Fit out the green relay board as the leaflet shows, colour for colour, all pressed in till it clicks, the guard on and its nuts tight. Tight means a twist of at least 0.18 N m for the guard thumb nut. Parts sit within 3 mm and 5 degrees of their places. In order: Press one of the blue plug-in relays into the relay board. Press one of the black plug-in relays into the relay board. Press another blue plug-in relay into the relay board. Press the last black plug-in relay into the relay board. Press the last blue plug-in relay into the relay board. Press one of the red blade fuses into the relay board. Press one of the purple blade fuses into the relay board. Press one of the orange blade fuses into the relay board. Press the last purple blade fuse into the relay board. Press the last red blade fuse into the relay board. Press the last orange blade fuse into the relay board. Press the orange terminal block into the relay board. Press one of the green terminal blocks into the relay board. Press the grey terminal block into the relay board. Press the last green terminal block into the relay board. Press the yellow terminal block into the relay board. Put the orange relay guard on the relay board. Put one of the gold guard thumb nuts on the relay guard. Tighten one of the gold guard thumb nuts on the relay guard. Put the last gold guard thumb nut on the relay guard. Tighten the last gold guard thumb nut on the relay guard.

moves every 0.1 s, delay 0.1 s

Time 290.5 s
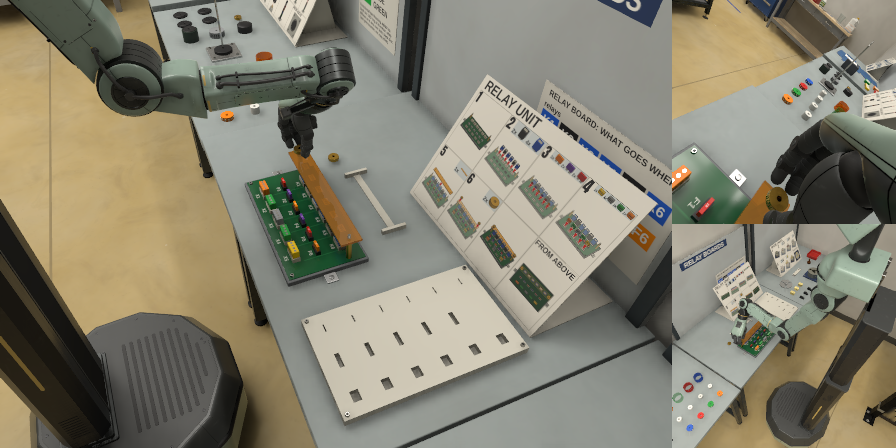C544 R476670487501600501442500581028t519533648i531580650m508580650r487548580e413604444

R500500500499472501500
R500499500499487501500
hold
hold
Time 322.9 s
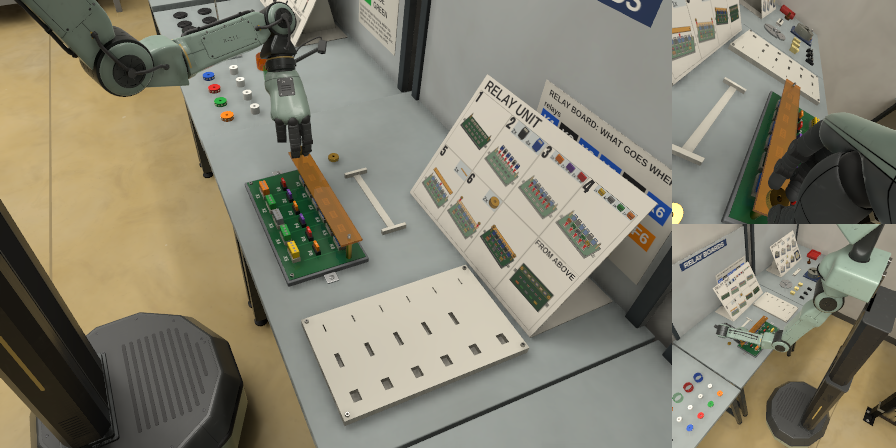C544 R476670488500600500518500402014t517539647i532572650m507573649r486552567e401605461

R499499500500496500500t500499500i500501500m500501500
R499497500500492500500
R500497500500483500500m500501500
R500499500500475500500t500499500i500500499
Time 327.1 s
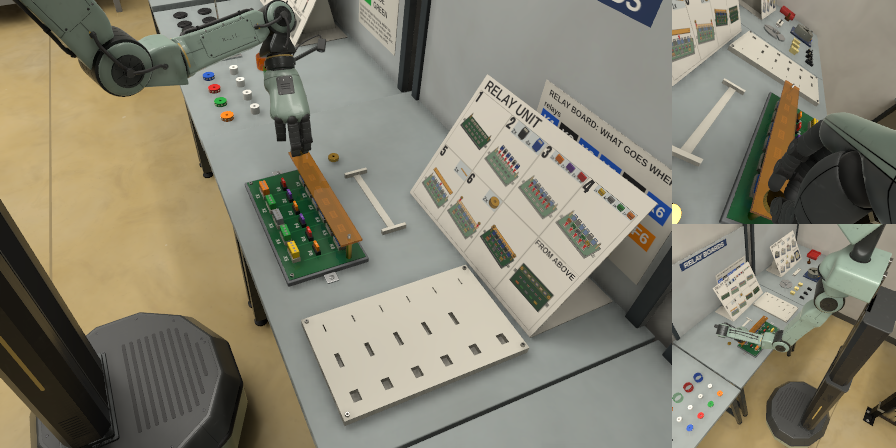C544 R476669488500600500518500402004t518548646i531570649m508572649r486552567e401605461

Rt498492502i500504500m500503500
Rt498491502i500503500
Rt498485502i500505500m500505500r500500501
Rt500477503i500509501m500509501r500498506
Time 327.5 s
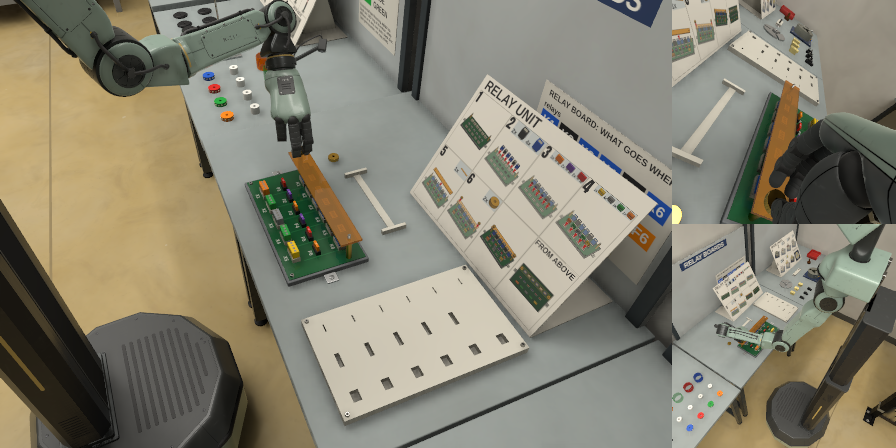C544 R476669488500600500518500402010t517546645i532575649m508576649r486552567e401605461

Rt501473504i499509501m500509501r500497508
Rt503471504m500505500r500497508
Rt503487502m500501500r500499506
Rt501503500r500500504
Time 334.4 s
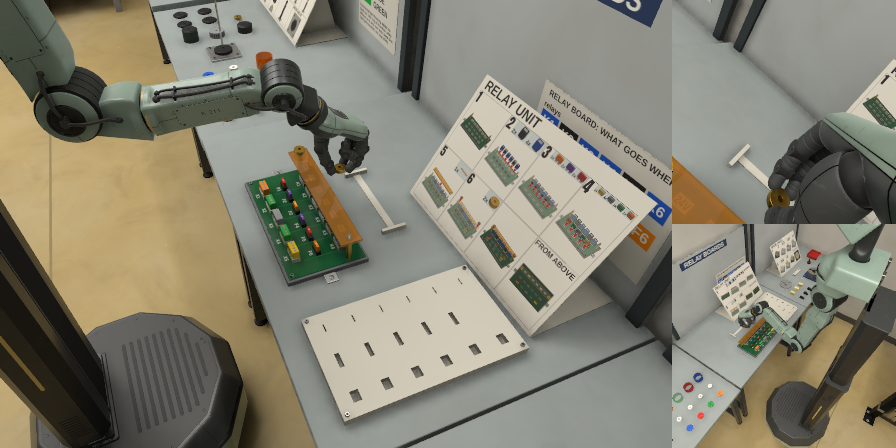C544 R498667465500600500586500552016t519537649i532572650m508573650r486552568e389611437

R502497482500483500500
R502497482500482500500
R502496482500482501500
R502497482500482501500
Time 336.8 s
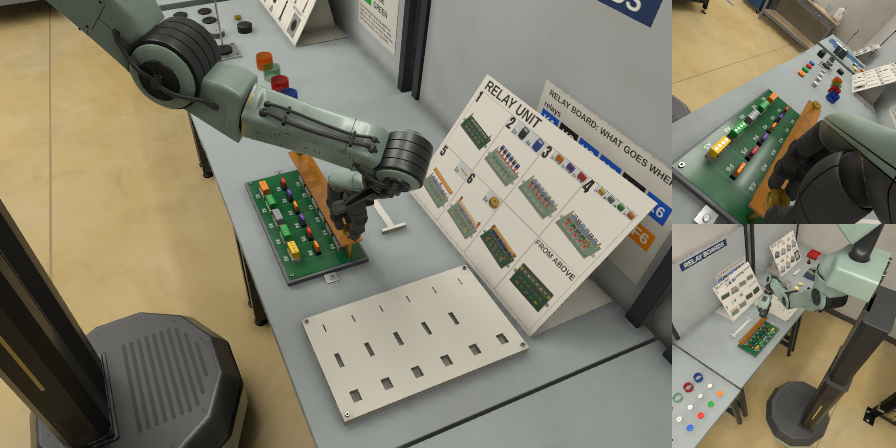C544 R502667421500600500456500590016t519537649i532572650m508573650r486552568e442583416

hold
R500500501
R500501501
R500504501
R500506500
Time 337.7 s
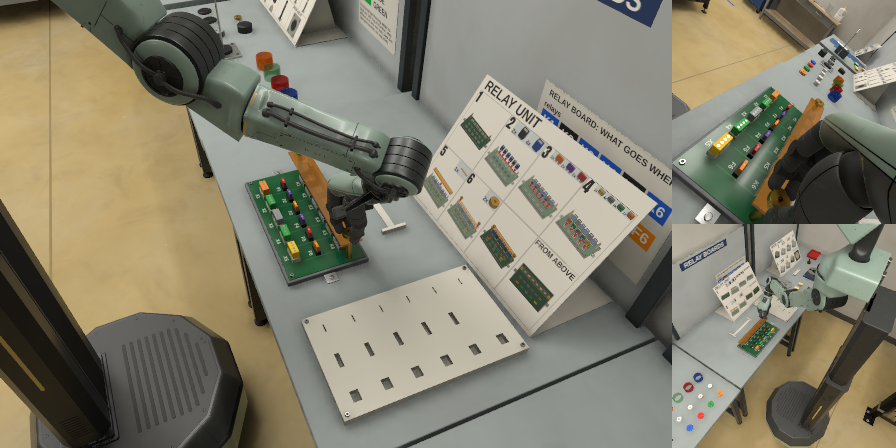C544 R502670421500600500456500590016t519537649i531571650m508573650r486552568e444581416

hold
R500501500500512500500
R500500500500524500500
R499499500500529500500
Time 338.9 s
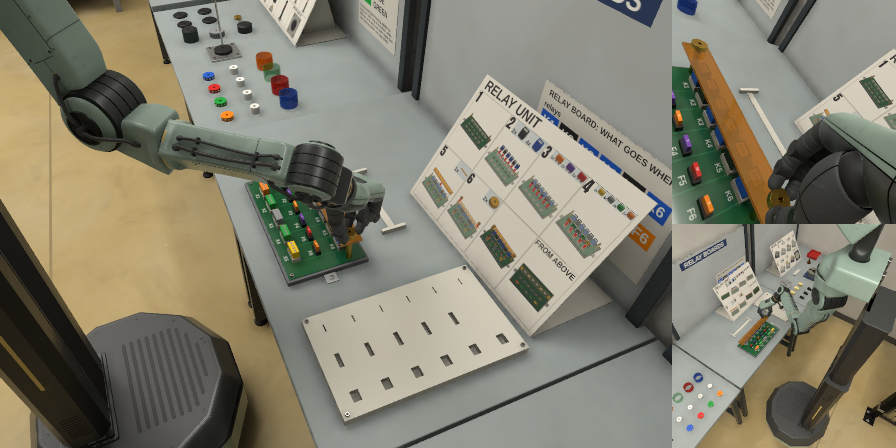C544 R502670421499600500563500577016t518537649i532571650m508573650r486552568e407606423

R500500500500534499500
R500500500499532499500i497491497
R500500500499529500500
R500500500500527500500
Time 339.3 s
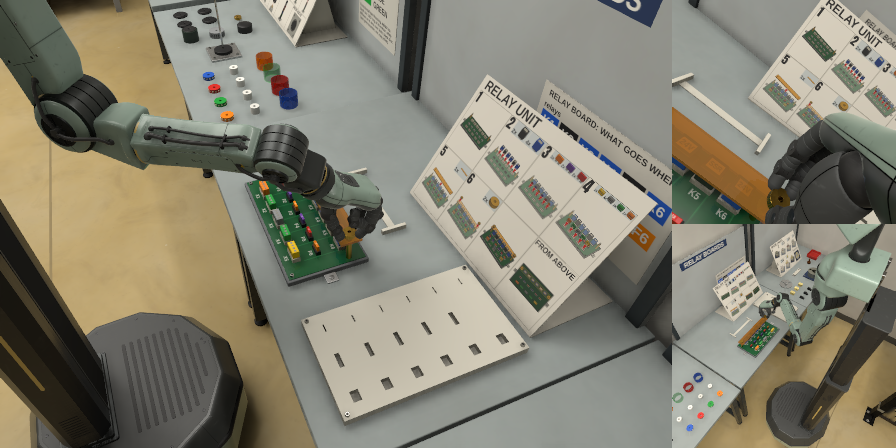C544 R502670421500600500594500535016t518537649i531571650m508573650r486552568e393611429

R500500500500527499500
R500500500499526499500
R500500500499526500500
R500500500500526500500
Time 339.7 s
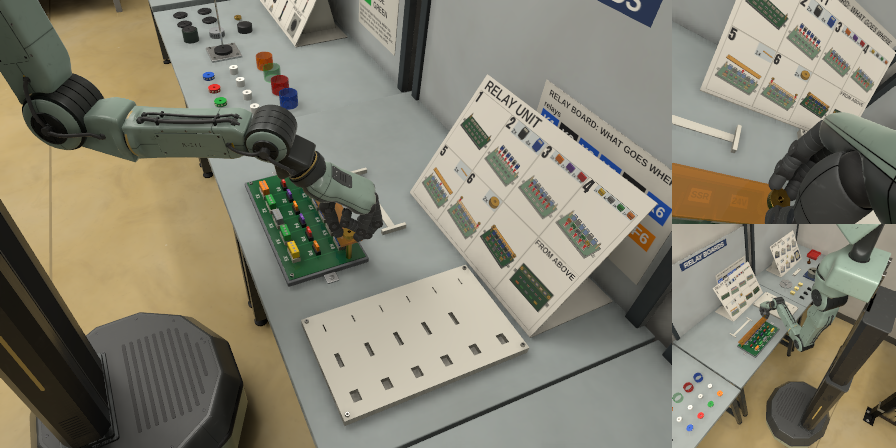C544 R502670421500600500600500494016t518537649i530572650m508573650r486552568e387612432

R500500500500525500500
R500500500499525500500
R500500500499526500500
R500500500500528500500
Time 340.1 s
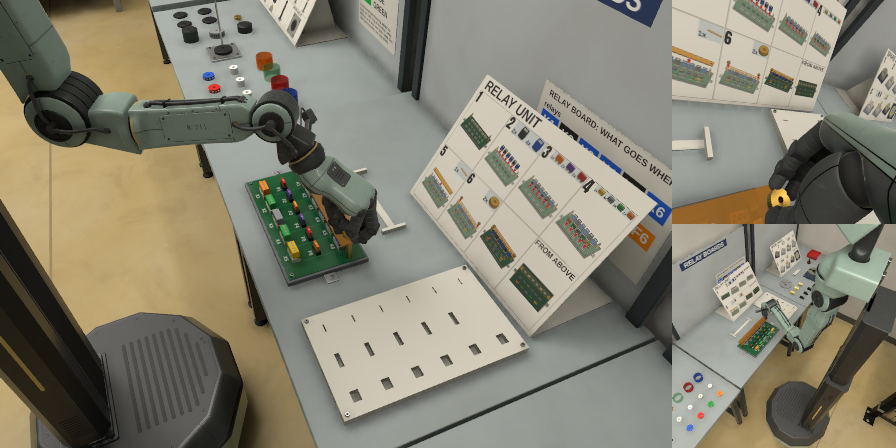C544 R502670421500600500590500456016t518537649i530572650m508573650r486552568e387612434

R500500500500529500500
R500500500500531501500
R500500499500534501500
R500500499500536501500
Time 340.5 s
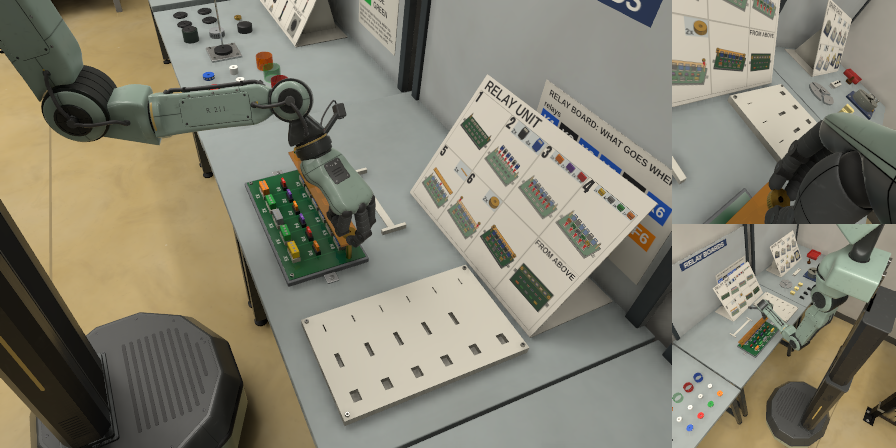C544 R503670421500600500561500421016t518537649i530572650m508573650r486552568e394610437

R500500500500537501500
R500500500500537500500
R500500499500537500500
R501500500500537501500
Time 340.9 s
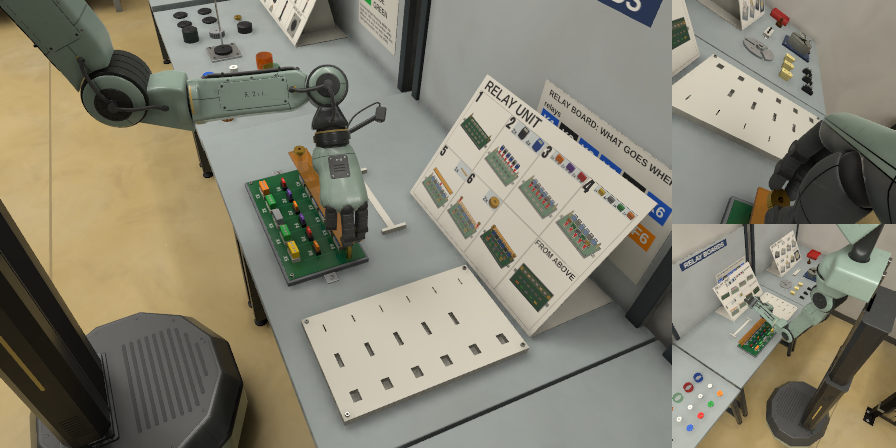C544 R503670421501600500509500400016t519537649i530571650m508573650r486552568e410605440

R501500500500537501500
R500500499500536501500
R500500499501535501500
R500500499501533500500
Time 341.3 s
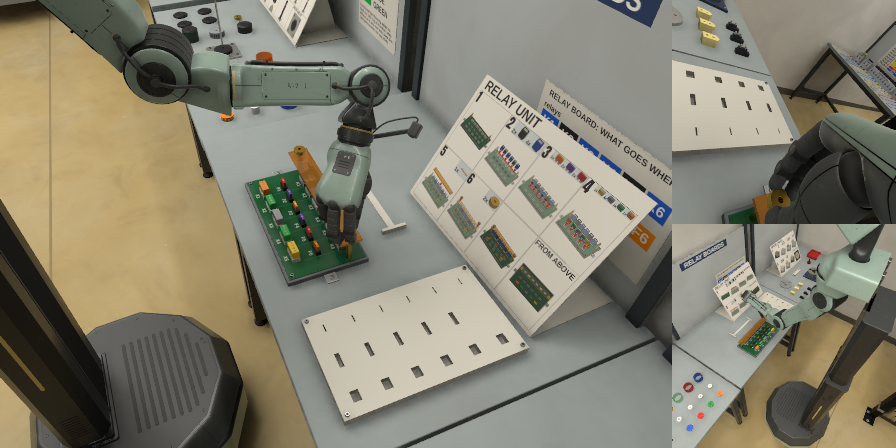C544 R503670421501600499460499408016t518536649i530571650m508573650r486552568e429595442

R500500500501530500500
R500500500501527500500
R500500499501517501500
hold
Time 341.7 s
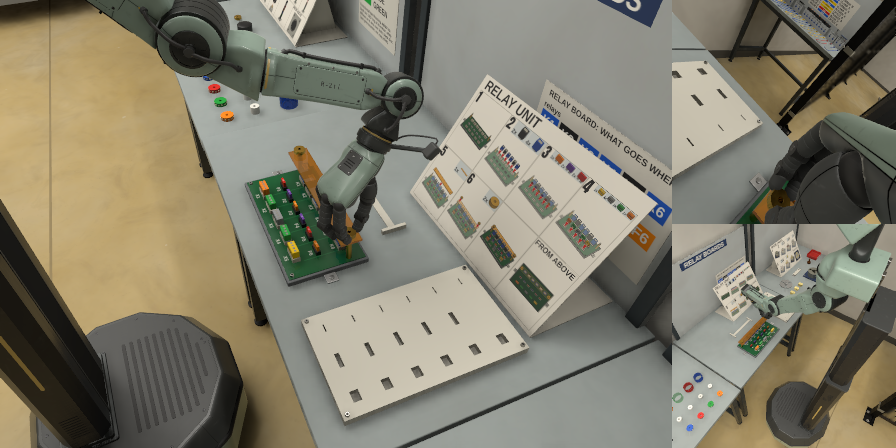C544 R502670421500600499419500442016t518536649i530571650m508573650r486552568e445582439

R500499500
hold
R500500500501500499500t502513496i499493497m500494497
Rt501505499i500497499m500498499
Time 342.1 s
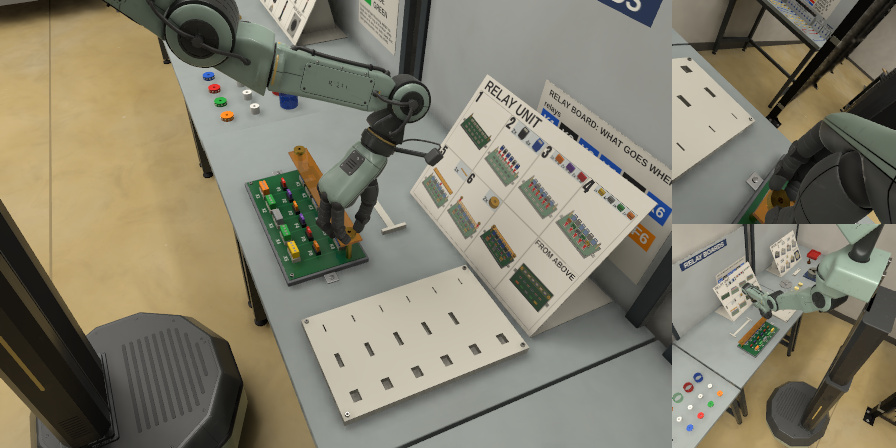C544 R502670421499600499416499446016t518536649i530571650m508573650r486552568e448579438

R500500500500499500500t500499500i500501500m500501500
R501499501500496500500
R501499502500492500500i499501500m500501500
R500499501500484500500t500499500i500501500m500501500
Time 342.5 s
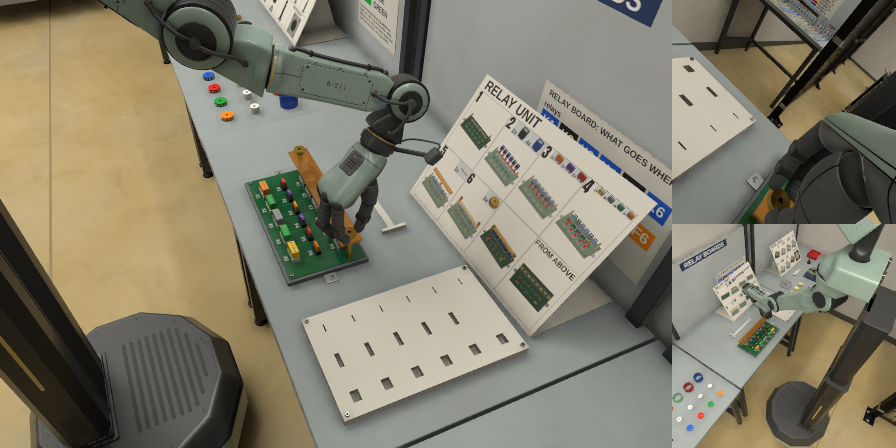C544 R503670421500600500417500444020t518535649i531573650m508574650r486552568e446581439

R500499501500475500500t500497500i500502500m500502500
R499500501500470500500t500495500i500506500m500506500r500499503
R499500501500466499500t501497499i500507499r500497507
R499501500499464499500t501500499m500503499r500497508
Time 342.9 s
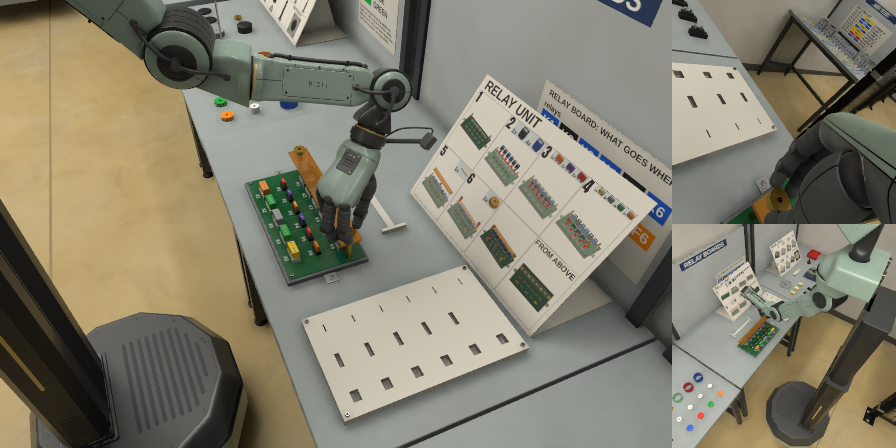C544 R503670422499600501441500419025t518532649i531576650m508577650r486552568e435591441

R499501500499463499500i500501500r500498507
R499501500500463500500t501501500m500499500r500499505
R499501500500464500500
R499501500500464499500r500500502
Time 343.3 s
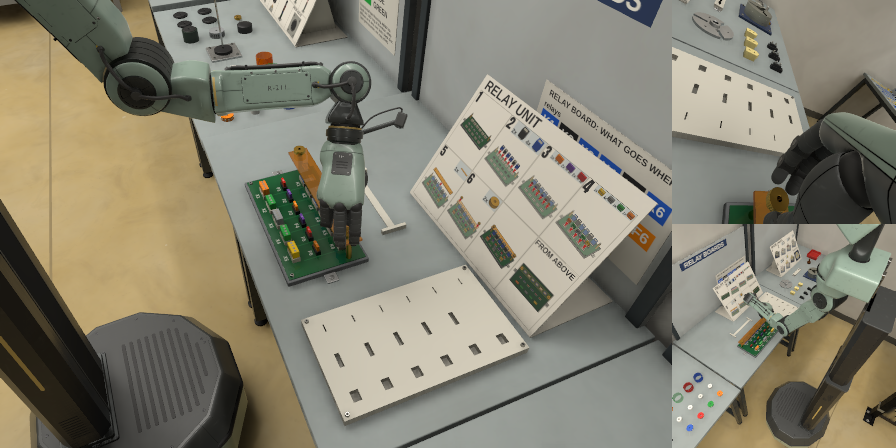C544 R502670422499600500493500400029t519532648i530581650m508580649r486548578e416603441

R500500500500463499500
R499500500500464499500
R499501499500465499500
R500501499500466499500
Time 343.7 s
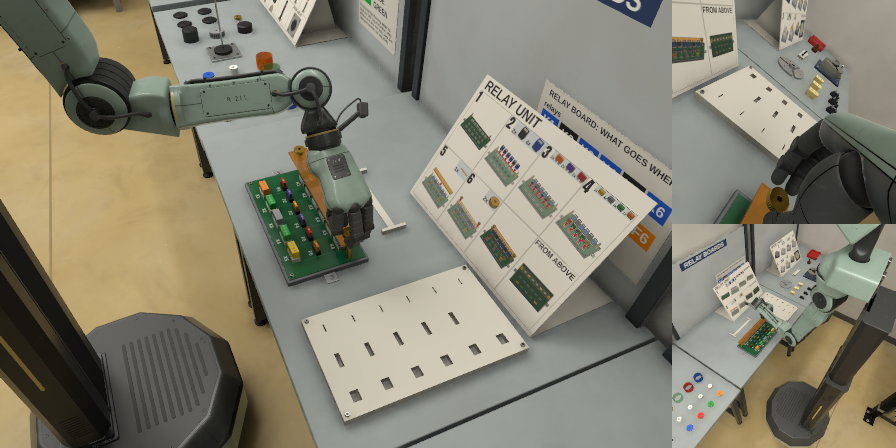C544 R502670422499600500547501412028t519532648i530580650m508580650r486548579e399609438

R500500500501468499500
R500500500501470499500
R500500499500472498500
R500501499500474499500
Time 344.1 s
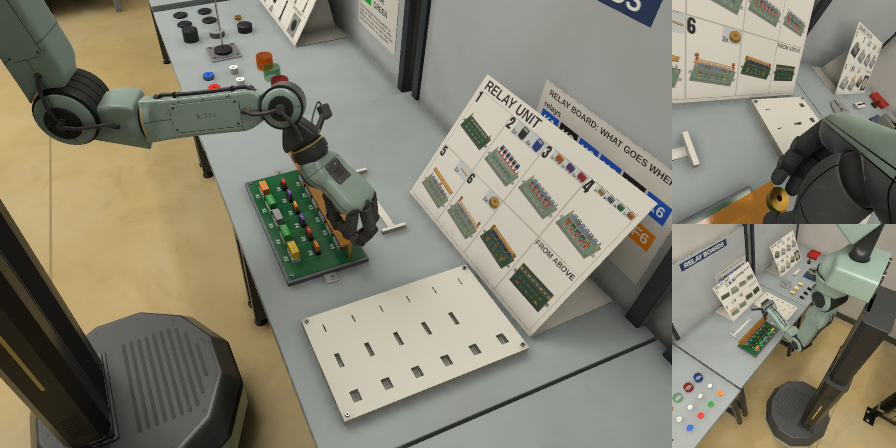C544 R502670422499600500584501445028t519532648i530580650m508580650r486548579e389612435

R500501500501475500500
R500500500501475499500
R500500499501475499500
R500500499501475500500
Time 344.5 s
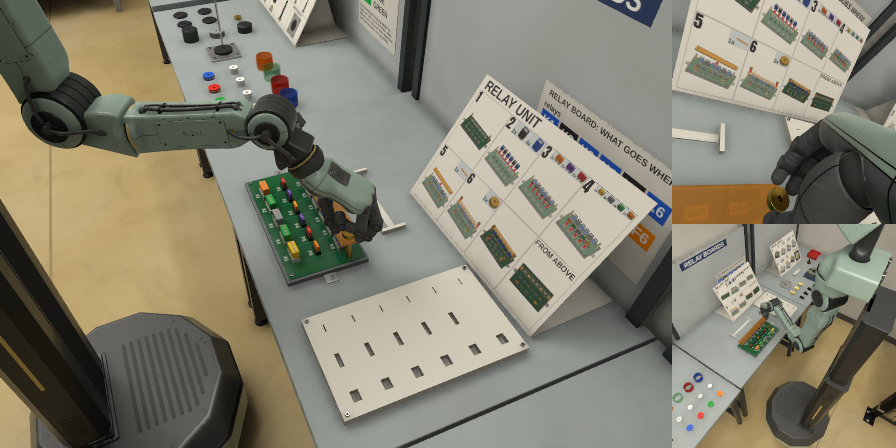C544 R502670422500600499598500482028t519532648i530580650m508580650r486548579e386612433

R500500499501474500500
R500500500500473500500
R501500500500473500500
R501500499501471501500
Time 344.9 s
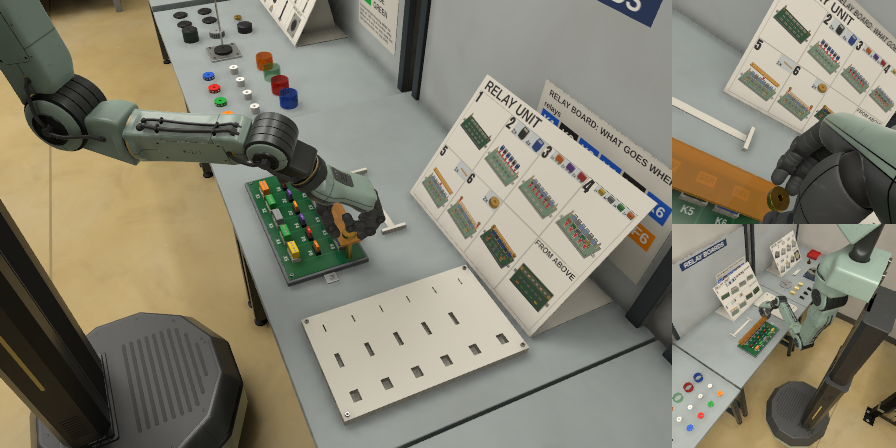C544 R502670421500600499597500523028t519532648i530580650m508580650r486548579e390611430

R500500499501468501500
R500500499500466500500
R500500499500465501500
R501500499500464501500
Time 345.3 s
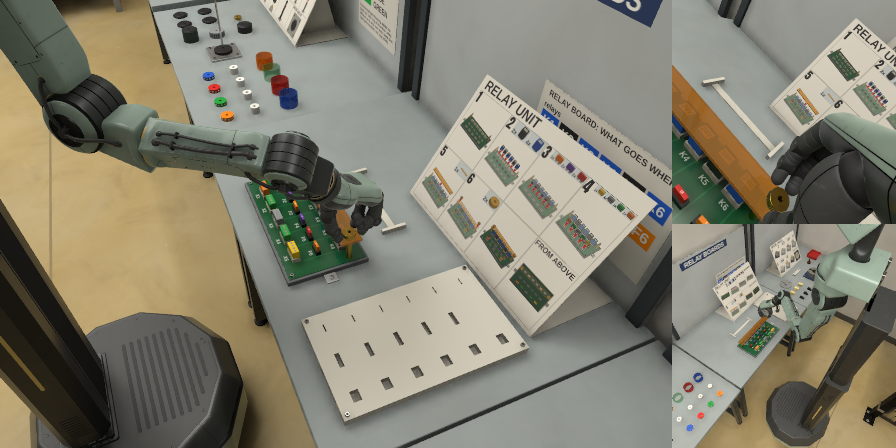C544 R502670421501600499576500565028t519532648i530580650m508580650r486548579e401608425

R501500500500463501500
R500500500500463501500
R500500500500463501500
R500500500500464502500
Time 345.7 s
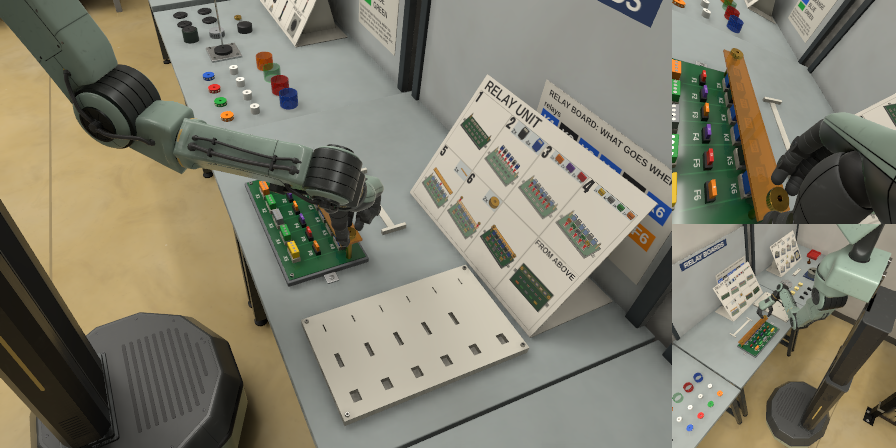C544 R502670421502600499529500596028t519532648i530580650m508580650r486548579e417601419

R500499500500464502500
R500499500500466501500
R500499500499469501500
R500499501499477501500
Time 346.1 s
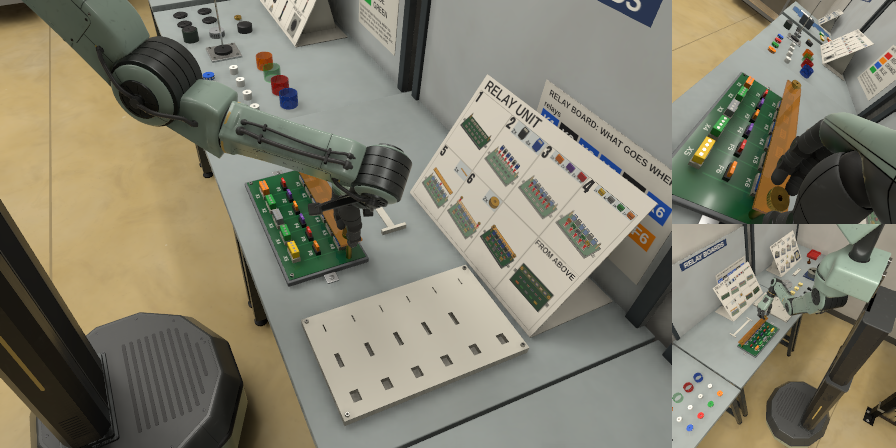C544 R503670421501600500481500598028t519532648i530580650m508580650r486548579e436588416

hold
R499499500500498501500
hold
hold
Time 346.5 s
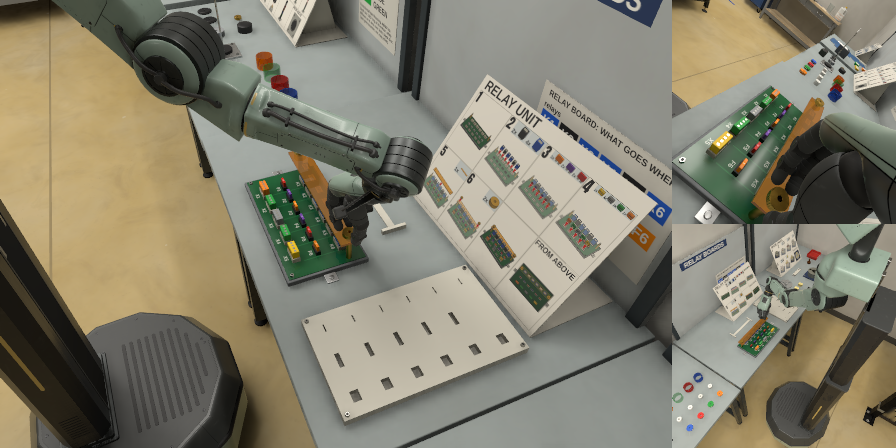C544 R503670421500600500455500589028t519532648i530580650m508580650r486548579e444581416

R500501500t500503500i500496500m500496500
R500502500499502500500t500504500i500495500m500495500
Rt500504500i500495500m500495500
R499500500500504500500t500504500i500494500m500495500
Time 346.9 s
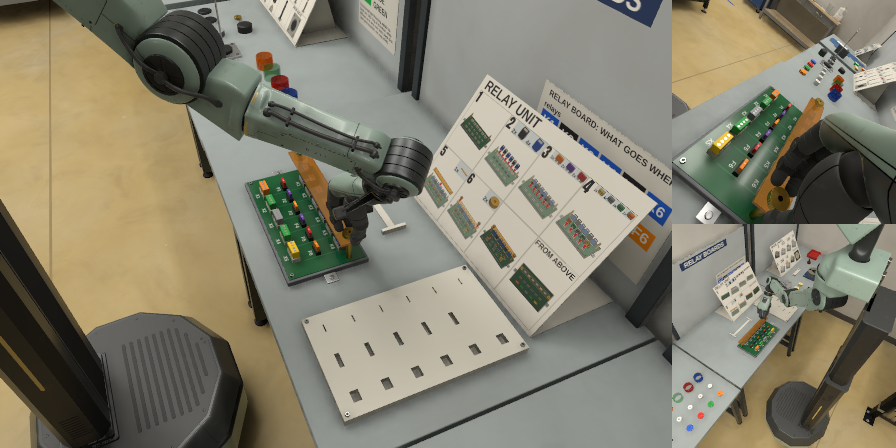C544 R503670421500600500456500590025t520534649i530578650m508578650r486548579e443581416

R500499500500514500500t500504500i500497500m501500500
R500500500500524500500t500503499i500498499m500498499
R500500500500529500500t501508497i499496498m500495497r500500497
R499500500500534499500t502513496i499493498m499492497r500500496
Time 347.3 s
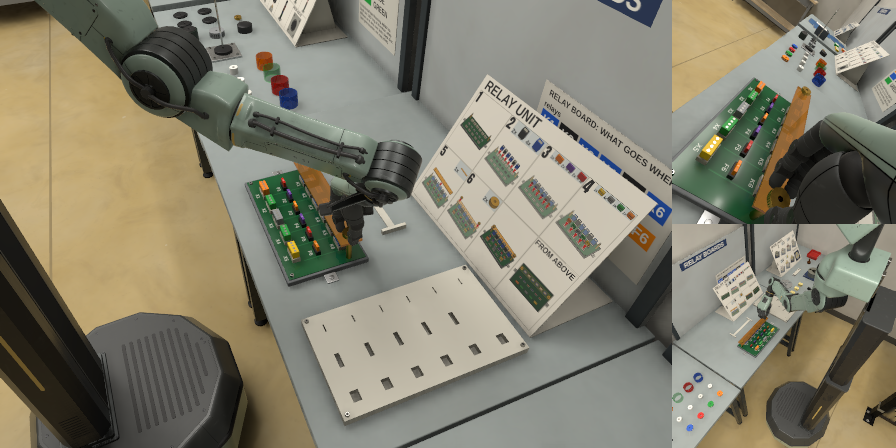C544 R502670421500600499471500596019t519536649i531574651m508575651r486548579e436588416

R499500500500536499500i499493498m500492497
R499500500501537499500t502513497i499492498m500492497r500500497
R500500500501537499500r500500497
R499500500500536499500r500500497
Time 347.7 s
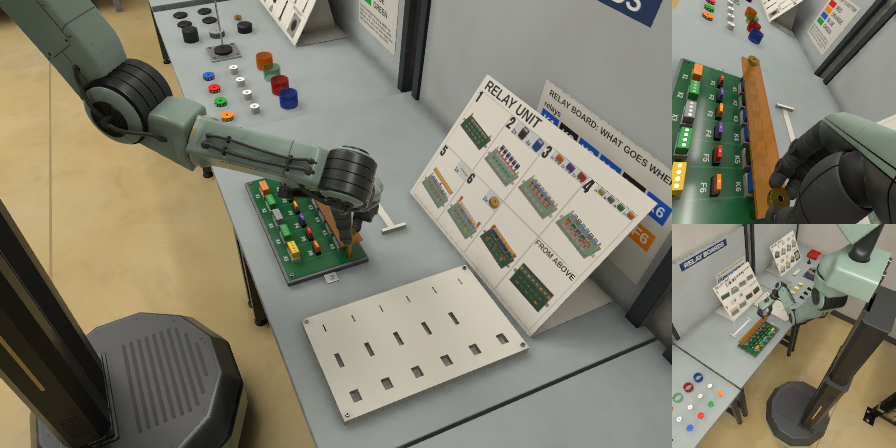C544 R502670421500600500530500596017t519538648i531573650m508574650r486548575e418600419

R499500500500536500500r500501497
R499500500500536500500r500501497
R499500500499535499500
R499500500499533499500t503513496r500501497
